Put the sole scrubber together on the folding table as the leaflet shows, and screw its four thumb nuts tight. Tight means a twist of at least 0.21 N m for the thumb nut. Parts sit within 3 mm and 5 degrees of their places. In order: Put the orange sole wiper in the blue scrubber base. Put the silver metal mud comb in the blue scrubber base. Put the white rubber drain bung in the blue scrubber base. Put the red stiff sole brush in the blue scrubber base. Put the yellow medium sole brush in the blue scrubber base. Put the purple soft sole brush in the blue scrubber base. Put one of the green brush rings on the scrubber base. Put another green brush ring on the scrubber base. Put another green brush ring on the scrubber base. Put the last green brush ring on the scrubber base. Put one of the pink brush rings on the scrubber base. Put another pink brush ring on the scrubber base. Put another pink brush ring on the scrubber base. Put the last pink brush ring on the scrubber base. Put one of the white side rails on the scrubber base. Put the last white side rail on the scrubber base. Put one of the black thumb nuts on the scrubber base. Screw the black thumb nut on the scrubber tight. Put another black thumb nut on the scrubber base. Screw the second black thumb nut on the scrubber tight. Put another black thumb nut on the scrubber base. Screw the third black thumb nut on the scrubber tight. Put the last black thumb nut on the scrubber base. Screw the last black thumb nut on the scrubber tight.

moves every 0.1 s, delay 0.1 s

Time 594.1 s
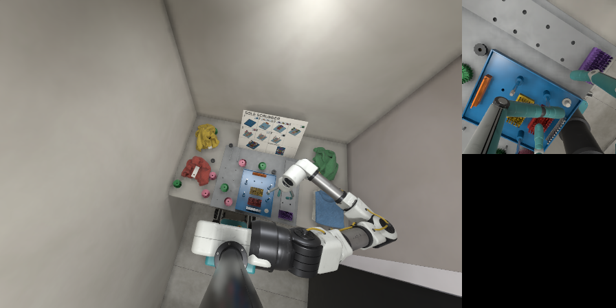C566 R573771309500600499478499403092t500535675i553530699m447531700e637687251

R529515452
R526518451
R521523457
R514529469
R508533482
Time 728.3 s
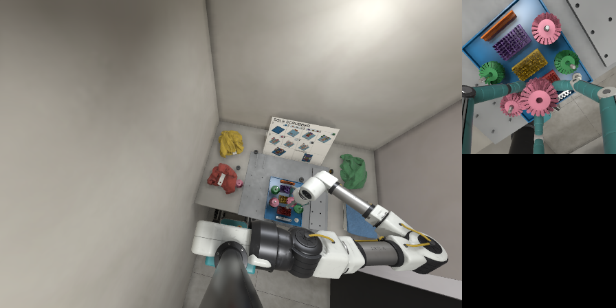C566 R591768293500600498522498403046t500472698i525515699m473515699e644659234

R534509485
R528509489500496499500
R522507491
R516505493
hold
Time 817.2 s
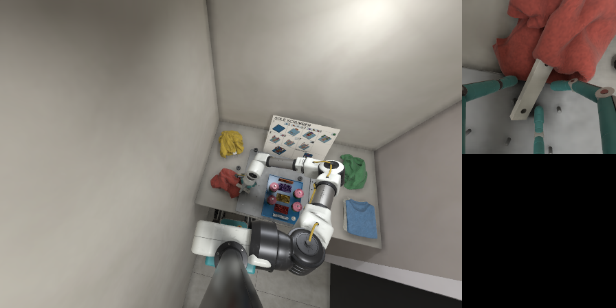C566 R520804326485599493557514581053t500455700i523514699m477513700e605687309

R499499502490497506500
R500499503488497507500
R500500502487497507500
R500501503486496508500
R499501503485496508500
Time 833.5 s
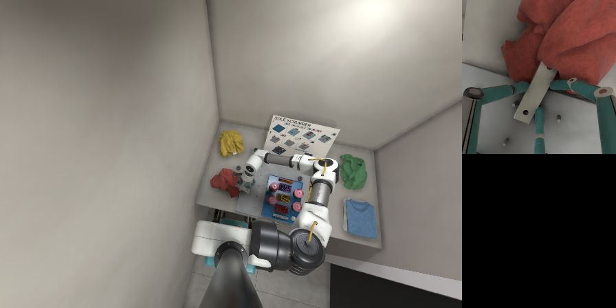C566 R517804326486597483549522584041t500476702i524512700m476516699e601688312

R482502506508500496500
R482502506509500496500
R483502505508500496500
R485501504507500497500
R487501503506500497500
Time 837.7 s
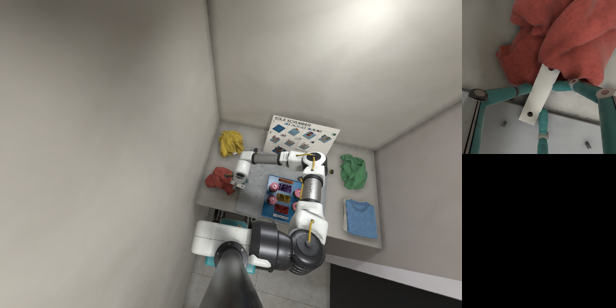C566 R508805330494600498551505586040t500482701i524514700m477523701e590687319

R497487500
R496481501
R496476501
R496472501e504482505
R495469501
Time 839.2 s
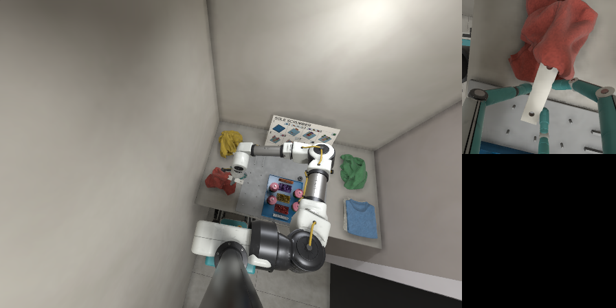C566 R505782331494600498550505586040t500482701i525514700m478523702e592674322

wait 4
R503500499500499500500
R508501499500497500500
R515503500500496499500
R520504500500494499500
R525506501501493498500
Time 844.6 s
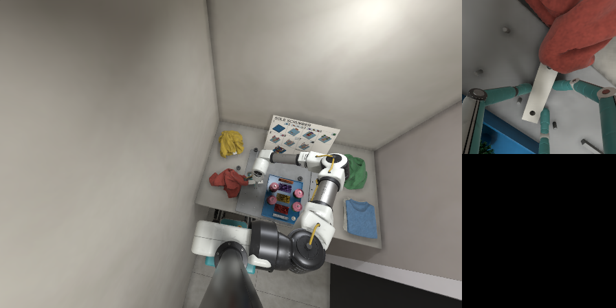C566 R539805334503600500511499599050t500475701i529518700m477525701e606677313

Rt500488499i505500500m493503501
Rt500496500i498497501
Rt500502501i495496501m497501502
Rt500506501m499500502
Rt500505501i497497500m502499502
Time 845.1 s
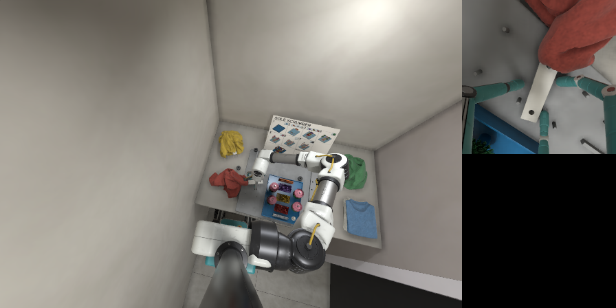C566 R539805334503600501511499599057t500469701i533517700m473526702e605677313

Rt500502500i499499500m505498501
Rm506498500
Rm507498498
Rm508498497
Rm506499497
Rm499500499
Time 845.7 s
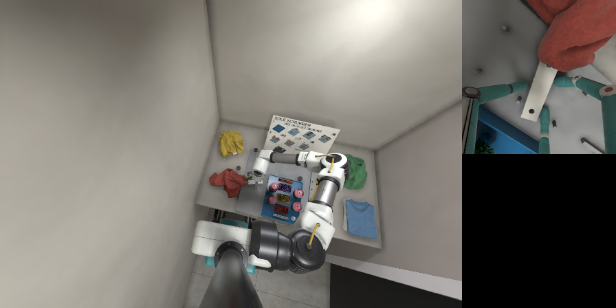C566 R539805334503600501511499599049t500473701i531515700m480524701e605677313

Ri502501500m495501501
R498497499t500499501i503501500m494501502
R498492499t500498501
R498483499
R498474499t500501499i499500500m497498499
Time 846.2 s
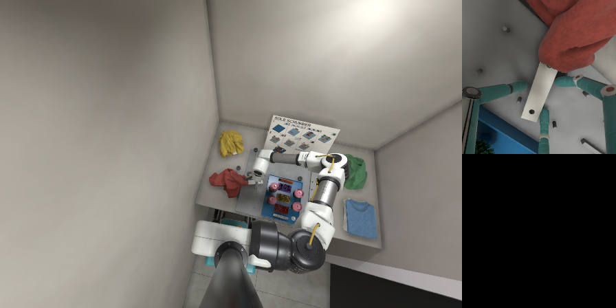C566 R539805333503600500511500599053t500472702i533516700m477524702e605677313

R493470499500497500500t500503499i498501500m495496499
R484471498500491500500t500504498m495495498
R475477498500486500500m496496499
R468483498500482501500
R465488498500480501500m498499500
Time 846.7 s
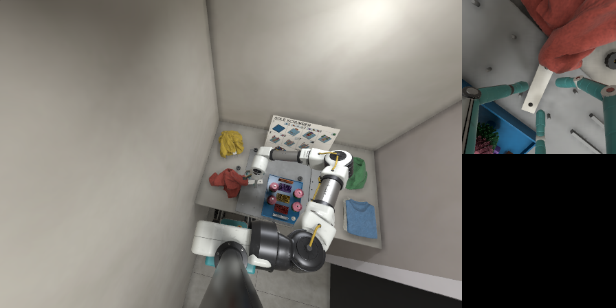C566 R534794333502600501501499600051t500475700i532517700m471519700e604671315

R464491497499479501500
R464492497499478501500
R464494497500478501500
R466497497500479501500
R468501498500481501500
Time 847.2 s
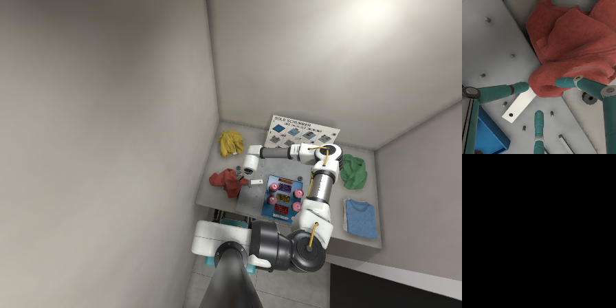C566 R522791332500600500475500597051t500475700i532517700m469518700e596671321

R472505498500484501500
R477507499500486501500
R482507499500489500500e484504506
R487506499500492500500
R491504500500494500500
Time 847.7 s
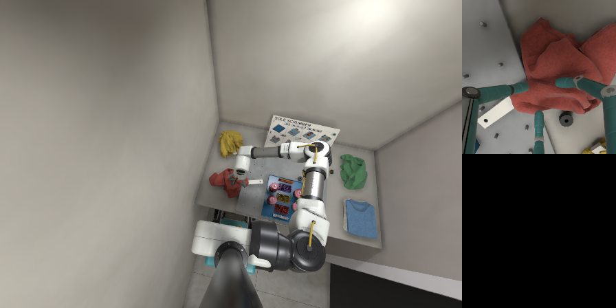C566 R511793331499600500453500588051t500475700i532517700m469518700e586673325

hold
hold
hold
hold
Rt500489500
hold
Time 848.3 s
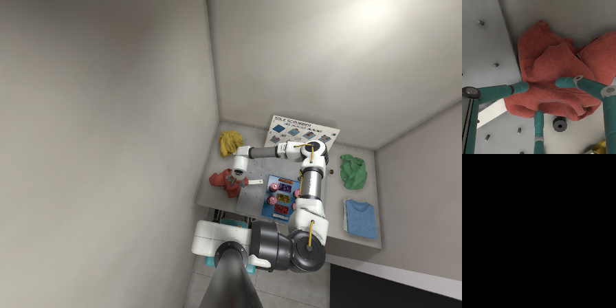C566 R510794332499600500449500586052t500475700i532517700m469518700e585673325

hold
hold
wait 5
R499504499
R499510498
R499518498
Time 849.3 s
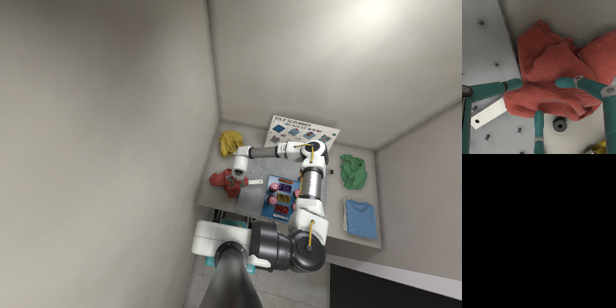C566 R510796332499600500449500586059t500464700i532517700m469518700e585674325

R499522499
R499523498
R499521498
R499517498
R499513499
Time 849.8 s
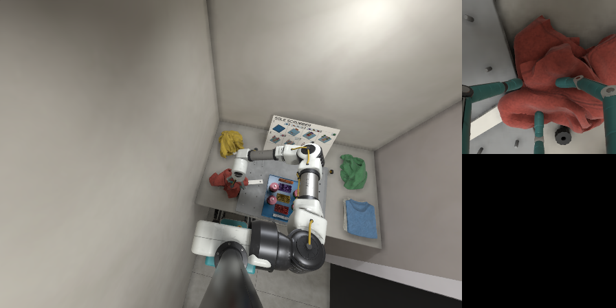C566 R510804331499600500449500586059t500464700i532517700m469518700e583680324

hold
hold
hold
Rt500509500i491496500m508495500
Rt500505502i495498502m505497502
Rt500505502i495498502
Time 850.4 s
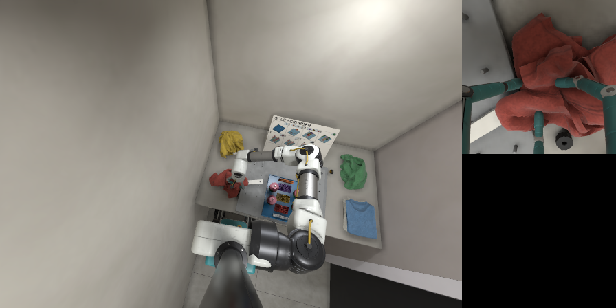C566 R510806332499600500449499586056t500466700i530516700m470517699e583681324

Rt500506501i495498502m505497502
Rt500509500i493497501m507496501
Rt500509499i492496500m508496500
Rt500509499i491495499m509495499
R499502498t500509499i491495499m509495499
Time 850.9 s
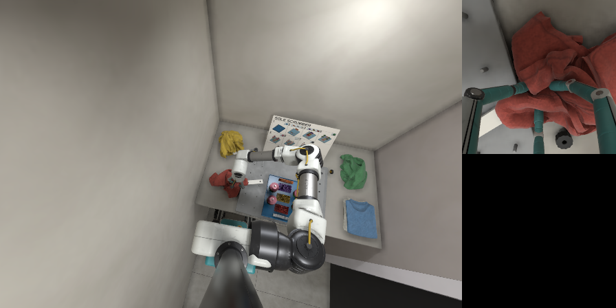C566 R510806332499600501449499586035t500479701i520511702m476514702e583681324

Rt500509500i491495499
Rt500509499i491495499m508495500
Rt500508498i492495498m508495499
Rm509495499
Rm509495499
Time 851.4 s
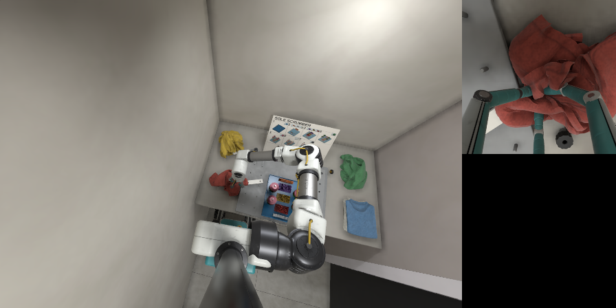C566 R510806332500600501449499586017t500489700i510506701m480511702e582681324

Rt500504499m509495499
Rm509495499
Rm509495498
R498501498m509495498
R497499498m509495498
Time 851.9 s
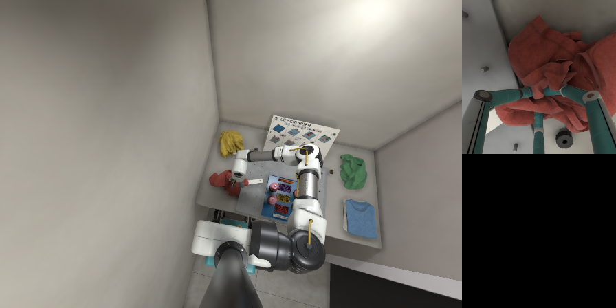C566 R510806332500600501449499586015t500490700i510506700m482510702e582681325

R495497498
R491495498
R488494498m509495498
R486494498i496498499m509495498
R485495499m509495498
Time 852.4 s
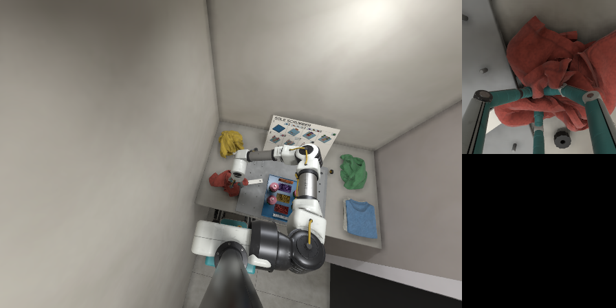C566 R508804332499600500449499586012t500490700i509505700m485508701e581680325

R486496499
R487496499
R489497499
R491497500
hold
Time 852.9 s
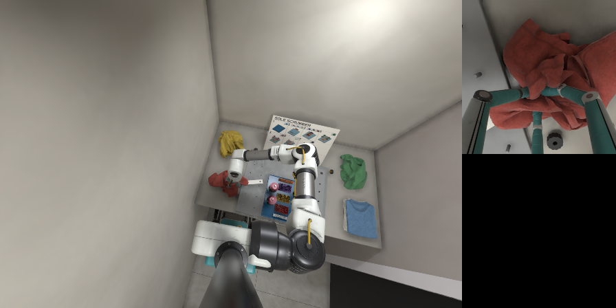C566 R504803331500600500449500586011t500489701i508505700m486505701e578680326

hold
R495498499
hold
hold
hold
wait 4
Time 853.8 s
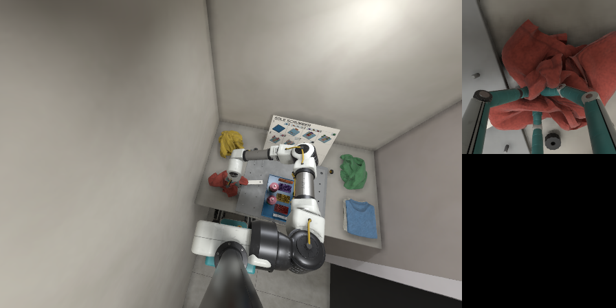C566 R503803332500600500449500586011t500489701i508505700m486505701e577680326

hold
hold
hold
hold
hold
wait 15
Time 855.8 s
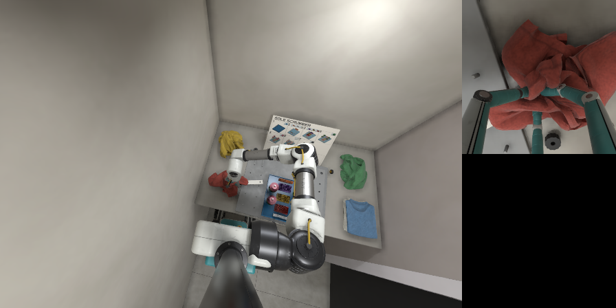C566 R503803332500600500449500586011t500489701i508505700m486505701e577680326

hold
hold
hold
hold
hold
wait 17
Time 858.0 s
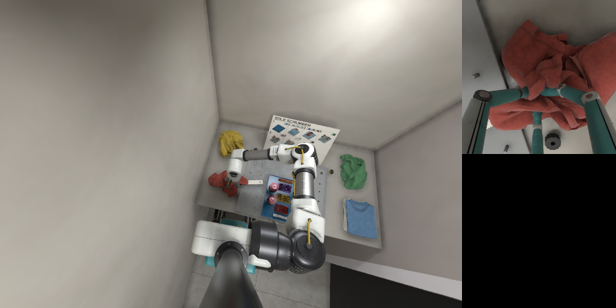C566 R503803332500600500449500586011t500489701i508505700m486505701e577680326

hold
hold
hold
hold
hold
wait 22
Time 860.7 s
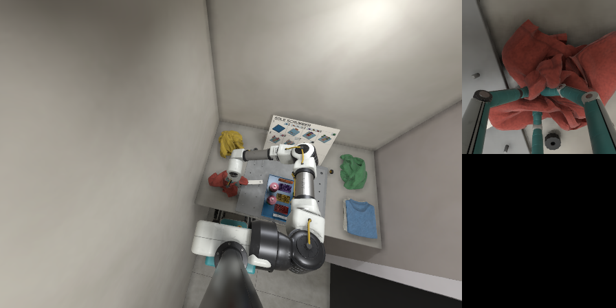C566 R503803332500600500449500586011t500489701i508505700m486505701e577680326

hold
hold
hold
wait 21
R498500499
R500502499
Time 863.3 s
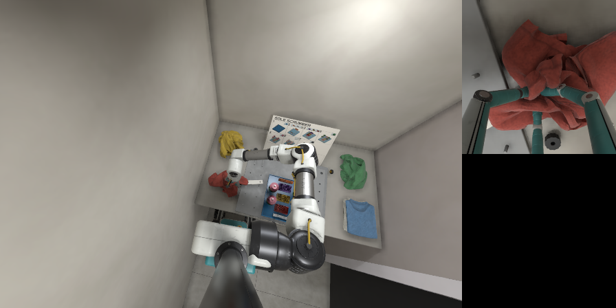C566 R503803332500600500449500586011t500489701i508505700m486505701e577680326

R502504499
R503505499
R502504499
hold
hold
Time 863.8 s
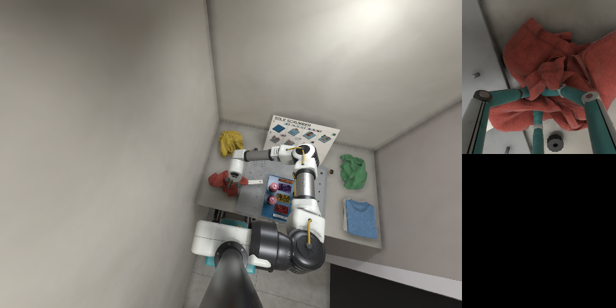C566 R505805332499600500449499586010t500489701i508505700m488506701e579681326

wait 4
Rt500496499i505503499m496504499
Rt500496498
Rt500496499i506503500m496504499
Rt500493500i508504501m494504500
Rt500492500i509505501m493505500
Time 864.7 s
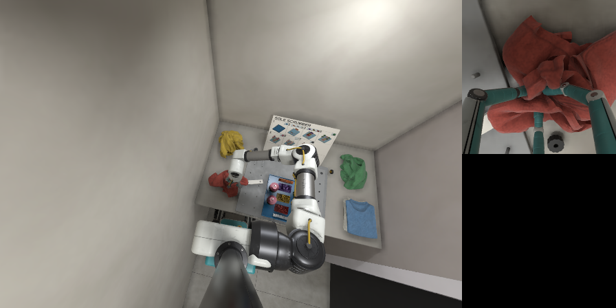C566 R505805332499600500449499586020t500484699i513507699m484509700e579681325

Rt500492500i508505501m492505500
Rt500492500i508505500m492505500
Rt500491500i509505500m491505500
Rt500491500i509505500m491505500
Rt500491500i510506501m491505500
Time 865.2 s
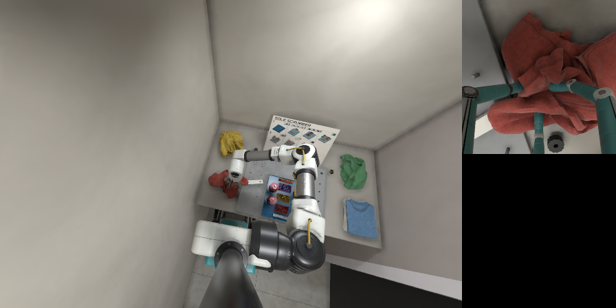C566 R505805332499600500449499586043t500472699i522513699m474515699e579681325

Rt500491500i510506501
Rt500494500i510506500
Ri509505500
Ri509505500
Ri507504500
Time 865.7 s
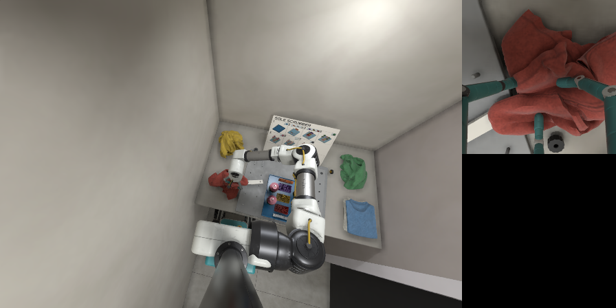C566 R505805332499600500449499586067t500460699i534520699m466520699e579681325

hold
hold
hold
R499491499500502500500
R499482498500504500500
R499471499500508500500
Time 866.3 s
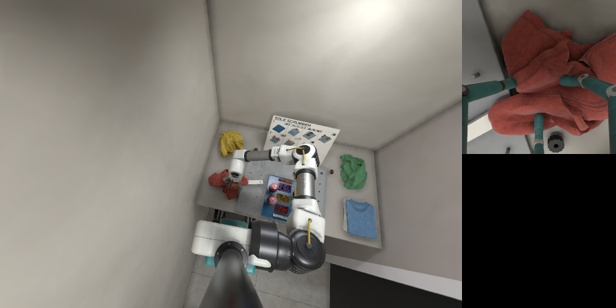C566 R505804331499600500450499587069t500460699i538522699m465520699e580680325

R500466499500512499500
R501469500500516500500
R502477499500520499500
R502486500500522500500
R502492500500522500500
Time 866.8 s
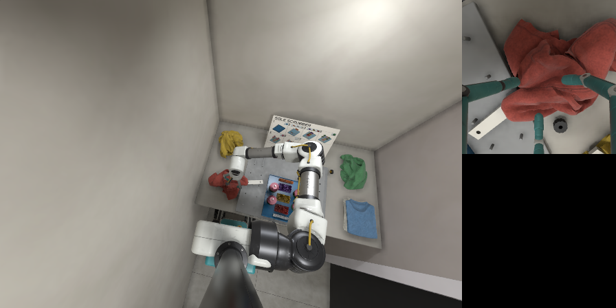C566 R506793332499600500468499595071t500460699i540523699m465520699e584675326

R503496500500522500500
R503497500500522500500
R503497499500523500500
R503497499500523500500
R503497499500523499500e506501498
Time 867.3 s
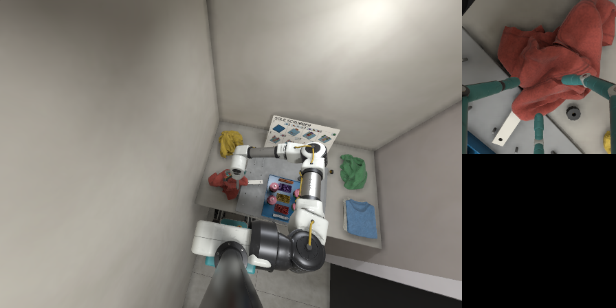C566 R507792332499600501499499600071t500460699i540523699m465520699e587676324

R503498499500522499500
R503498499500522500500
R503497499500522500500
R503497499500523500500
R503497499500523500500
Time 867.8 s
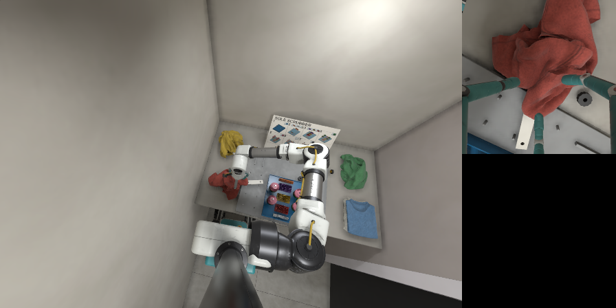C566 R509790332500600500527500596071t500460699i540523699m465520699e588676323

R503497499500523500500
R503497499500522500500
R503497499500522500500
R503497499500522499500
R504497499500523499500
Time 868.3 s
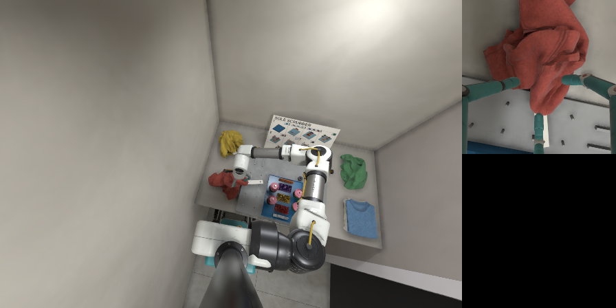C566 R510789333500600500558500581071t500460699i540523699m465520699e591678321

R504497499500523499500
R503497499501523500500
R503497499501522500500
R503498499500522500500
R503498499500522500500
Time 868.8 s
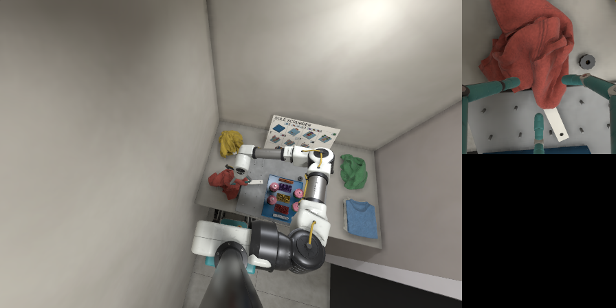C566 R512789333500600501579499561071t500460699i540523699m465520699e593679320

R503499499500523500500
R502499499500523500500
R502500499500523500500
R502501499500522500500
R503501499500522500500e505503496
